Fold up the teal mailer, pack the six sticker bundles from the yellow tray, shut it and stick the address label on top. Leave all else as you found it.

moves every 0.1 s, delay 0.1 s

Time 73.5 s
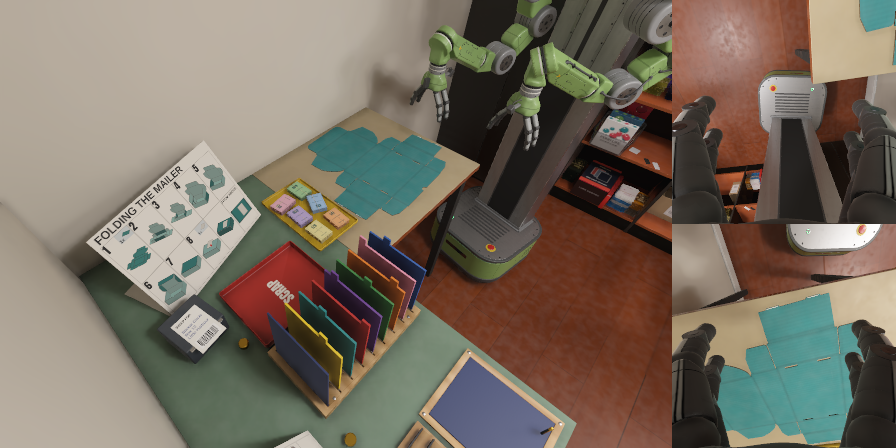C549 R591687561498600498555499417126t518426647i518574647m482574647r482426647e654651593 L647676508498600498441500581126t518574647i518426647m482426647r482574647e722641516

R501499500 L501500500
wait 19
L501501497498500500500
L500503491495499500500
L500505484492498500500
L500506478489498499500
L500506471485497499500
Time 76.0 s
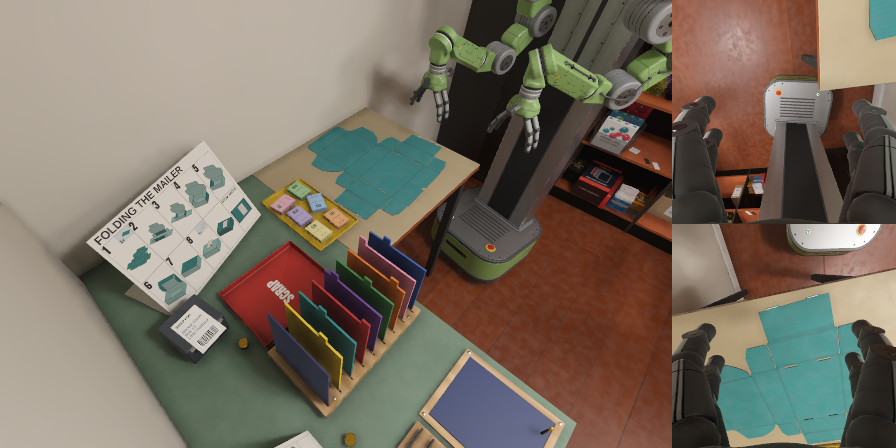C549 R591687561498600498555499417126t518426647i518574647m482574647r482426647e654651593 L647677504498600492440506580126t518574647i518426647m482426647r482574647e722642516

L500506466482497500500
L500504461479498500500
L499500456476498500500e501504500
L498496453472498500500e501504500
L497490451469500500500e500506500
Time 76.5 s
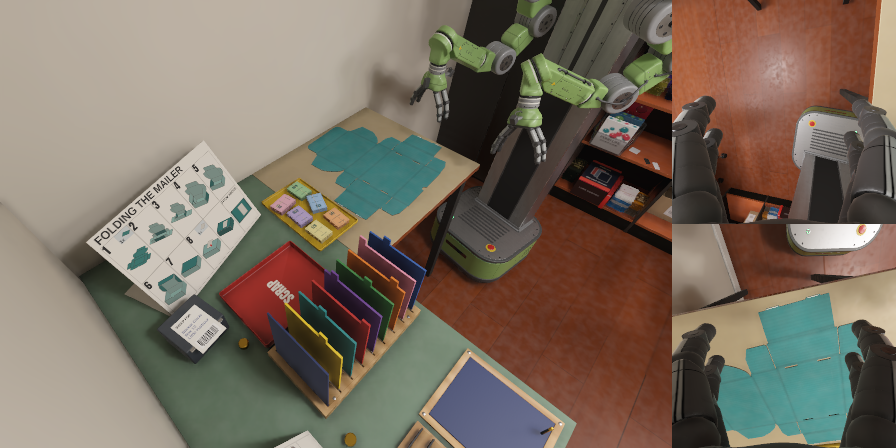C549 R591687561498600498555499417126t518426647i518574647m482574647r482426647e654651593 L646679484501591458437533570126t518574647i518426647m482426647r482574647e722644516

L494483451467502501500
L491476454465504501500
R501500501 L486469460463506501500
L480463468462509500500
L474458478461513500500
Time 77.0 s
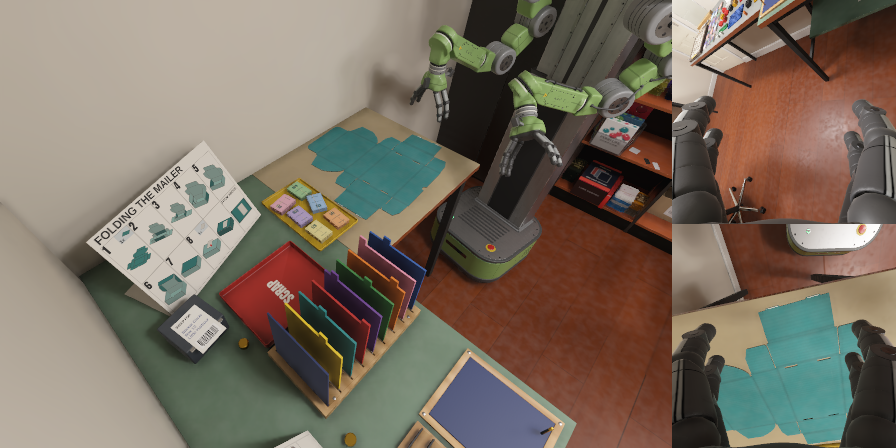C549 R591687562498600498555499417126t518426647i518574647m482574647r482426647e654651593 L640666457496544410439570537126t518574647i518426647m482426647r482574647e720650516

L467456490460517499500
L459457503461520496500
L453462517463523493500
L449470528466525491500
L447481536468526487500
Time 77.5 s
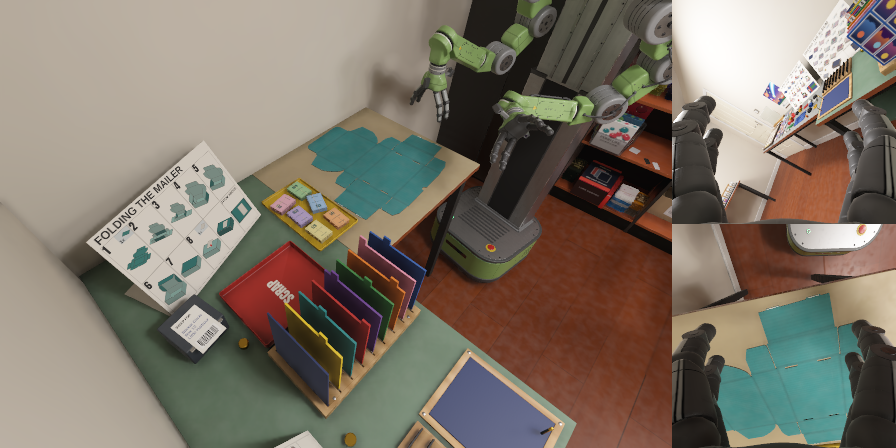C549 R591687562498600498555499417126t518426647i518574647m482574647r482426647e654651593 L621645457468485406450587503126t518574647i518426647m482426647r482574647e719655516

L448492539471525483500
L450502538473524480500
L454510534476521478500
L459515528478519477500
L463519522479517476500
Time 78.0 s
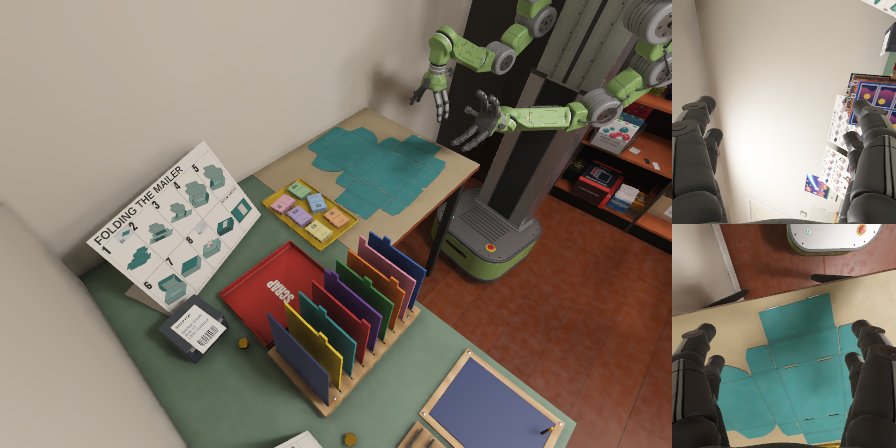C549 R591687562498600498555499417126t518426647i518574647m482574647r482426647e654651593 L592645479422464449478592469126t518574647i518426647m482426647r482574647e716657516

L467522517481515476500
L471524512484514476500
L474525508486514476500
Re500499500 L478525505488513477500e486516495
L482525500490511477500
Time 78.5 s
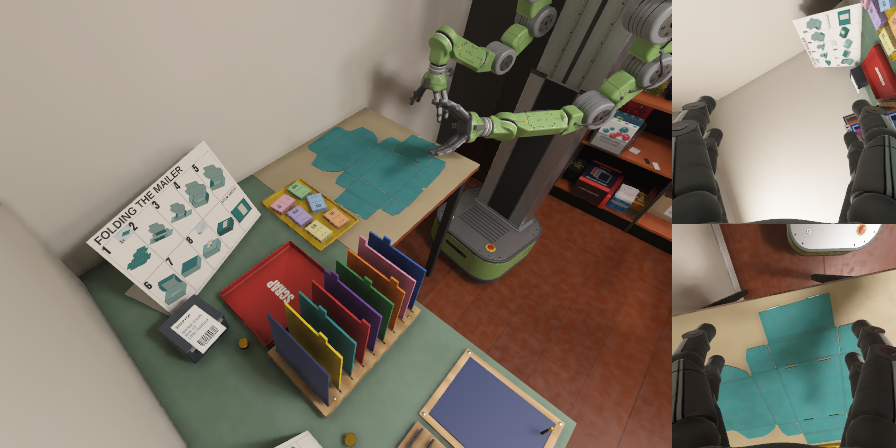C549 R591687562498600498555499417126t518426647i518574647m482574647r482426647e654651593 L576660486402492480505582443126t518574647i518426647m482426647r482574647e709661514

L486525498491511478500
R501499500 L491525492492509478500
L495524488492507478500
L500523484493505478500
L505522481494504478500
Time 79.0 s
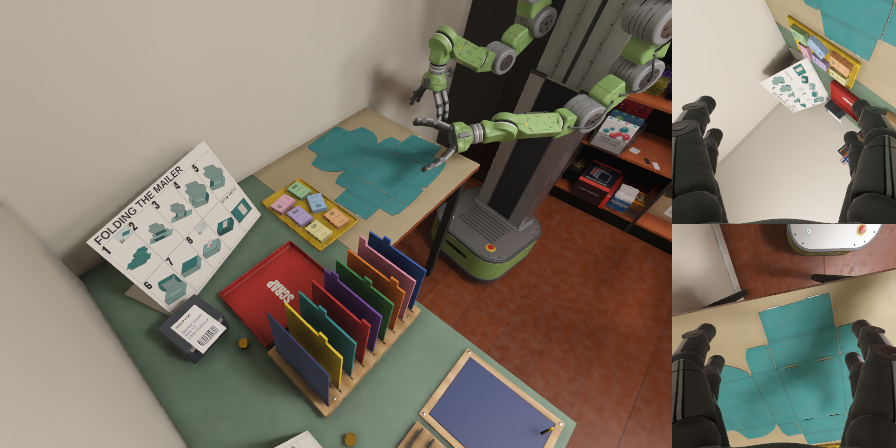C549 R591687562498600498555499417126t518426647i518574647m482574647r482426647e654651593 L571673483404526494523567429126t518574647i518426647m482426647r482574647e702659511

L508520479494503478500
L512518477494502479500
L515515476494501481500
L517512475495500482500
L518510476495499483500
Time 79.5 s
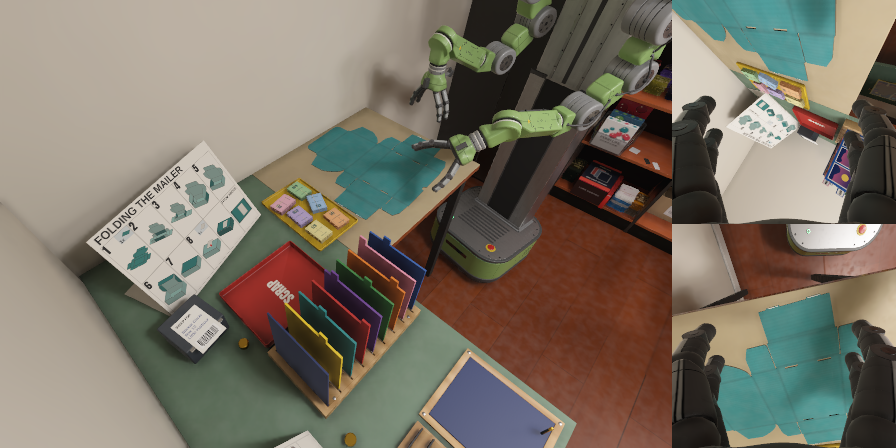C549 R590687562498600498555499417126t518426647i518574647m482574647r482426647e654651593 L577684470420560493541546421126t518574647i518426647m482426647r482574647e694654505

L518507477495498484500
L518506479496498485500
L517503480496498487500
L517502482496499489500
L515501484497499490500
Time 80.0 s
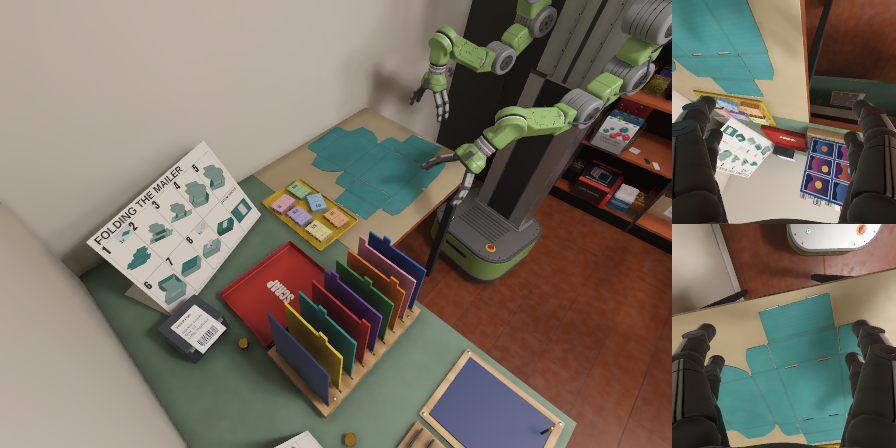C549 R591687562498600498555499417126t518426647i518574647m482574647r482426647e654651594 L587688458441579486553526419126t518574647i518426647m482426647r482574647e690649501

L513500487498498492500
L510499490498498494500
L508500493499499495500
L505499496499500497500
hold
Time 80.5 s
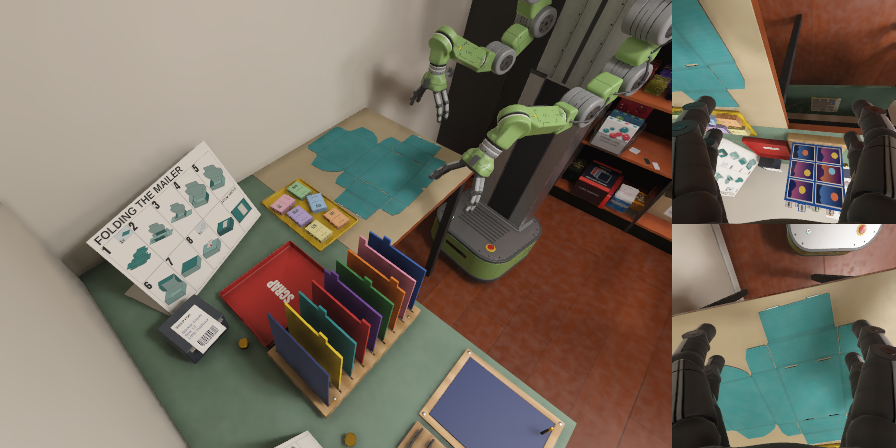C549 R591687561498600498555499417126t518426647i518574647m482574647r482426647e654651594 L594689451452586482558515420126t518574647i518426647m482426647r482574647e687646499

L501499500
hold
hold
hold
hold
L502498501
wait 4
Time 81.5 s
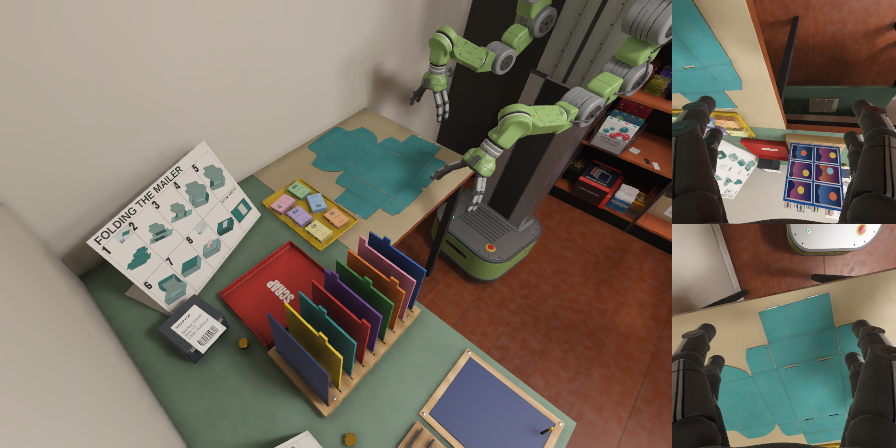C549 R591687562498600498555499417126t518426647i518574647m482574647r482426647e654651593 L594688450453586481558514420126t518574647i518426647m482426647r482574647e688646499

R500501502501500500500
R499503505503499501500
R497505508505497502500
R495508512507496503500
R494510516510495503500
R492511520513493504500
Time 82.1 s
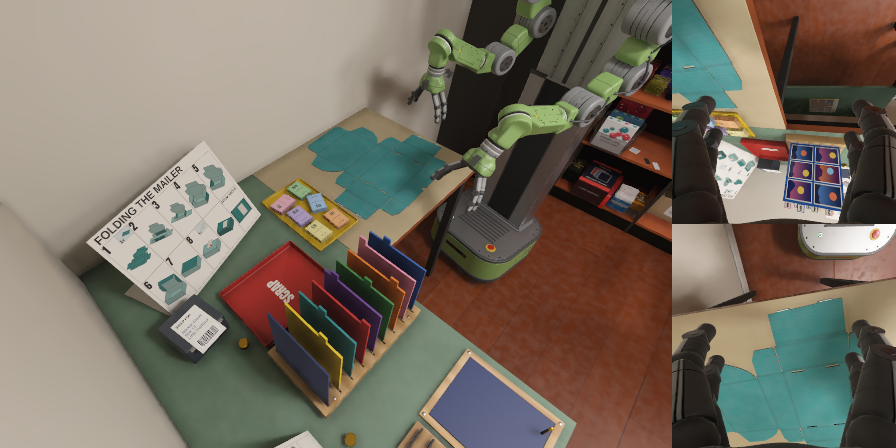C549 R589690565496600505558507419126t518426647i518574647m482574647r482426647e655652594 L594688450453586481558514420126t518574647i518426647m482426647r482574647e688646499

R489512523515491504500
R487512525517490505500
R485511527520488506500
R482509528522485506500e502505501
R479506527524483506500e502504501
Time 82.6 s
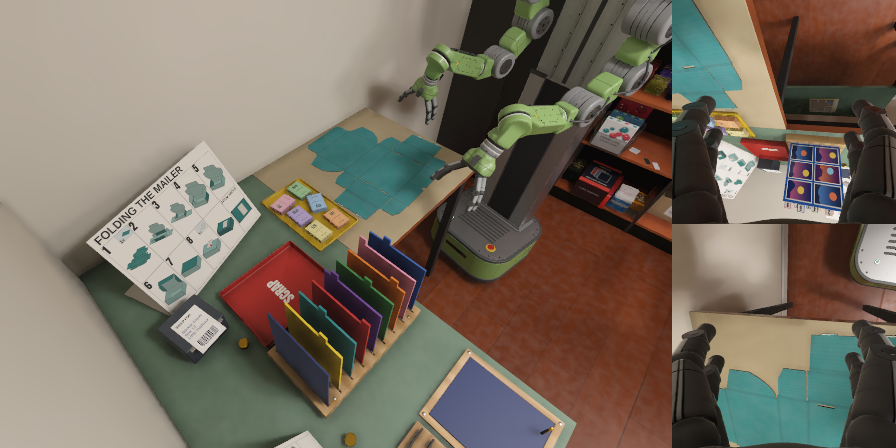C549 R582696579485593533569534436126t518426647i518574647m482574647r482426647e655655594 L594688450453586481558514420126t518574647i518426647m482426647r482574647e688646499

R477504525526481506500e502505501
R474501520528478506500
R470494514529476506500
R465483504529474508500
R461473492529472509500
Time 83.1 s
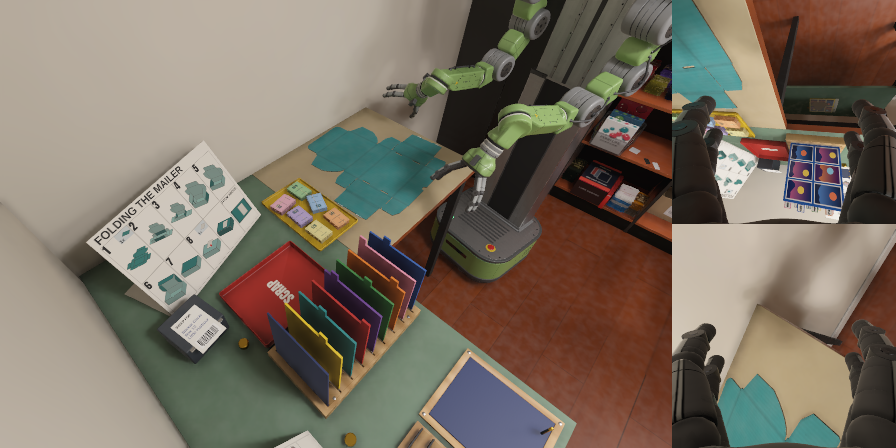C549 R566697593458566562579560490126t518426647i518574647m482574647r482426647e656658594 L594688450453586481558514420126t518574647i518426647m482426647r482574647e688646499

R460469480529470510500
R462468469530469510500
R466469457532468509500
R471470444532466509500
R477470433532465509500
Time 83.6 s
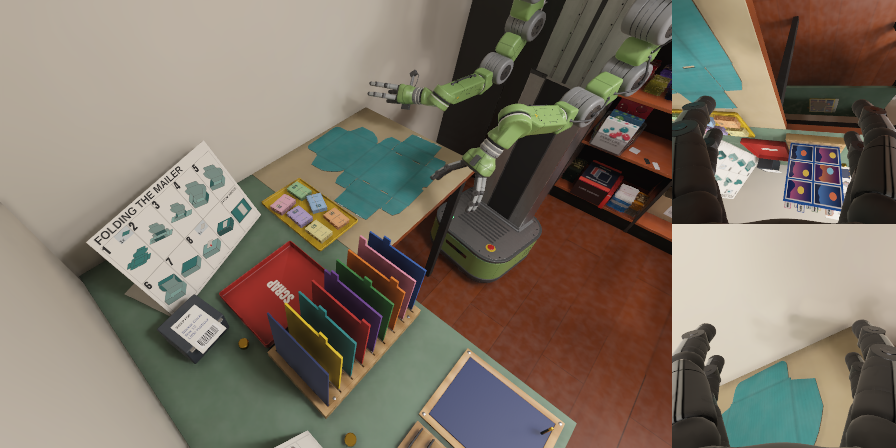C549 R543679580418522552554555563126t518426647i518574647m482574647r482426647e655661593 L594688450453586481558514420126t518574647i518426647m482426647r482574647e688646499

R486473424533465510500
R493474418534465510500
R497470418536468511500e494504495 Le499499500
R500467420537470513500e491502492
R506470423538472515500
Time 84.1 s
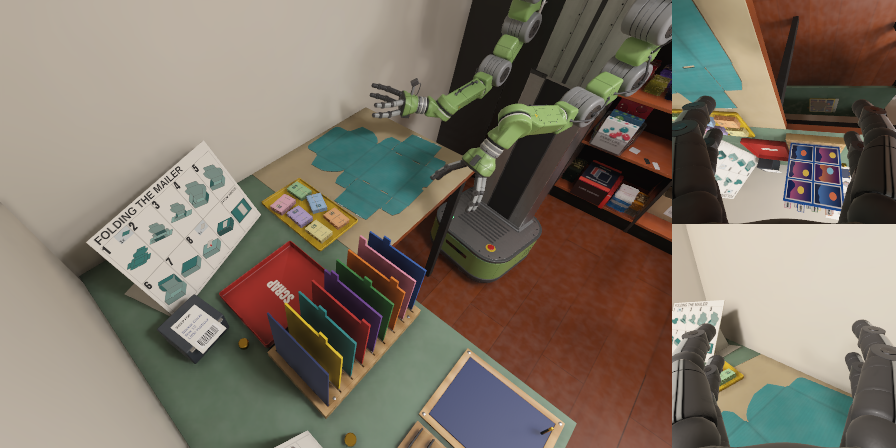C549 R534662537401489496495503600126t518426647i518574647m482574647r482426647e653663591 L594688450453586481558514420126t518574647i518426647m482426647r482574647e688646499

R512477426539474516500
R517485431539475517500
R521493438539476518500
R524501445539477518500e489504491 Le499499499
R525509453539478518500
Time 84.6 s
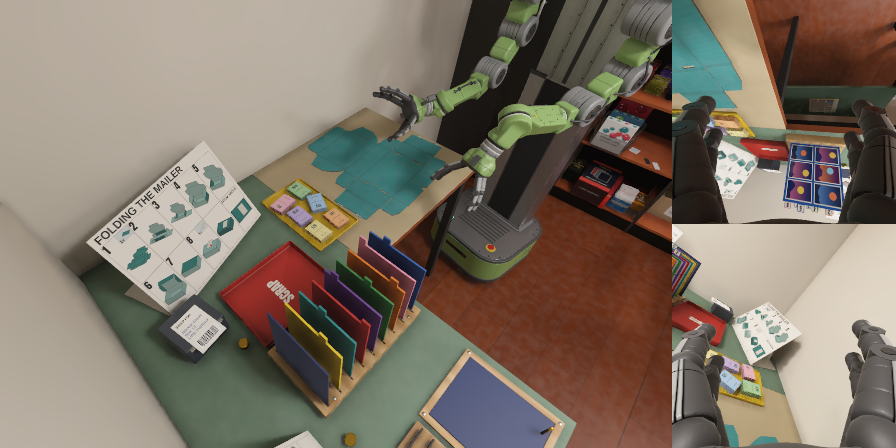C549 R541652495420485442466432565126t518426647i518574647m482574647r482426647e648662585 L594688450453586481558514420126t518574647i518426647m482426647r482574647e688646499

R524514461538479519500
R522519470537480519500
R520522479536481518500
R516524487535482517500
R513525495534484516500
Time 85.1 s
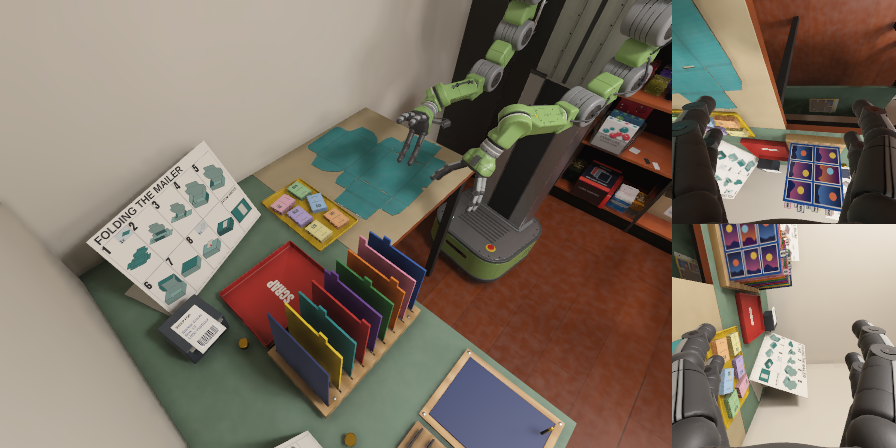C549 R554662474448514416486401492126t518426647i518574647m482574647r482426647e642662580 L594688450453586481558514420126t518574647i518426647m482426647r482574647e688646499

R510526502532485515500
R506524507531485514500
R503521512529486512500
R502520516527488510500
R500516518525489509500
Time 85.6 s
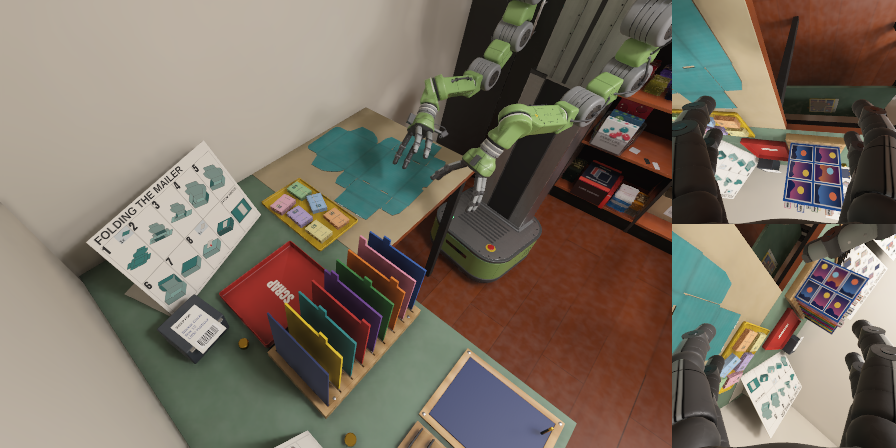C549 R559678475462551423523425438126t518426647i518574647m482574647r482426647e638658576 L594688450453586481558514420126t518574647i518426647m482426647r482574647e688646499

R498513520524490509500
R497511520522491508500
R497508519519492506500
R497506519517493505500
R497504518515495504500
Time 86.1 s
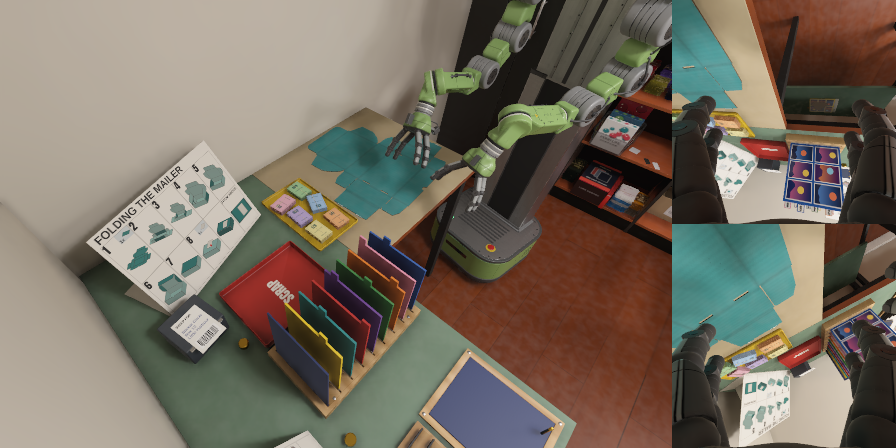C549 R558687486465574443546461420126t518426647i518574647m482574647r482426647e635655573 L594688450453586481558514420126t518574647i518426647m482426647r482574647e688646499

R498502515512496503500
R499501512510496503500
R499501509508497502500
R499500506505499501500
hold
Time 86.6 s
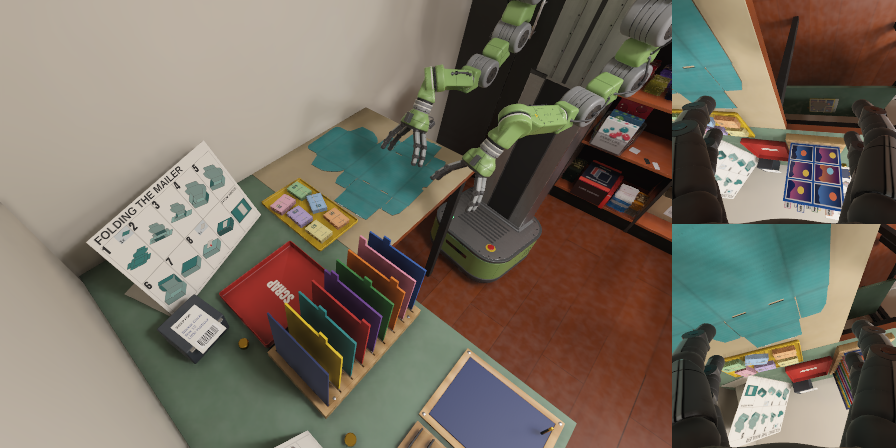C549 R557689494464583457555482418126t518426647i518574647m482574647r482426647e633653572 L594688450453586481558514420126t518574647i518426647m482426647r482574647e688646499

hold
hold
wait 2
R502498501
hold
hold
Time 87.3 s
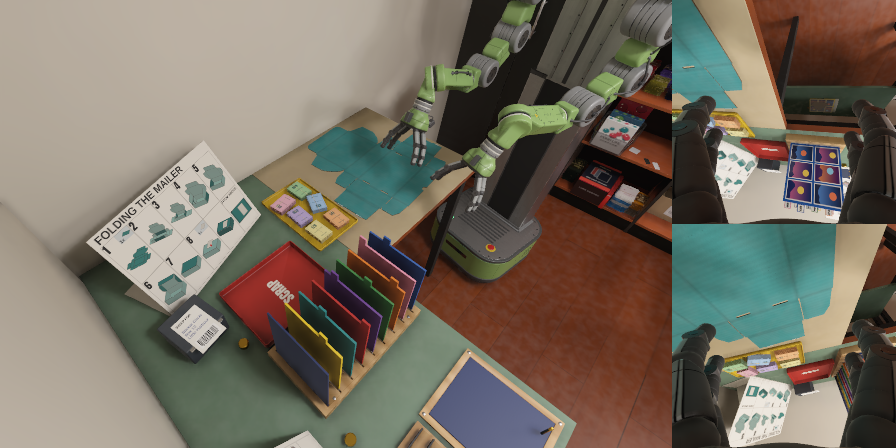C549 R557689495464584459555483418126t518426647i518574647m482574647r482426647e633653572 L594688450453586481558514420126t518574647i518426647m482426647r482574647e688646499

hold
B500501499
B501505494
B503511487
B505517479
B507523472
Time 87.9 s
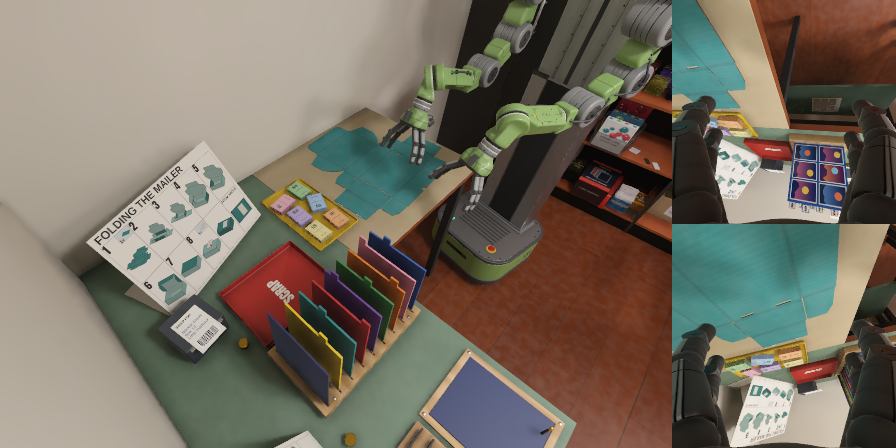C549 R556689497463583459552483417126t518426647i518574647m482574647r482426647e634653571 L592688451453586482556513418126t518574647i518426647m482426647r482574647e687646497

B508530466
B510535459
B512539453
B513544447
B514549442
